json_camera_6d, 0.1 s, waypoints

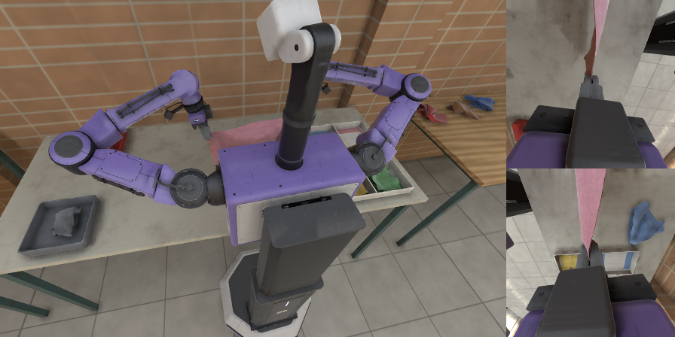R 158 -183 896, -7 65 75, -33 -73 60, 6. L -168 -123 856, 17 62 77, 17 75 -64, 2. Base. Camera 1667, 3 -65 -76
{"right": {"position": [0.158, -0.183, 0.896], "rotation": [-0.942, 0.202, -0.266, -0.326, -0.731, 0.600], "gripper": 0.006}, "left": {"position": [-0.168, -0.123, 0.856], "rotation": [0.971, -0.239, -0.021, 0.170, 0.747, -0.642], "gripper": 0.002}, "base": [0.000, 0.000, 0.000]}

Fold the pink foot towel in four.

{"right": {"position": [0.160, -0.170, 0.903], "rotation": [-0.967, 0.161, -0.199, -0.252, -0.740, 0.624], "gripper": 0.005}, "left": {"position": [-0.175, -0.120, 0.852], "rotation": [0.981, -0.173, 0.091, 0.191, 0.751, -0.632], "gripper": 0.003}, "base": [0.001, 0.000, 0.000]}
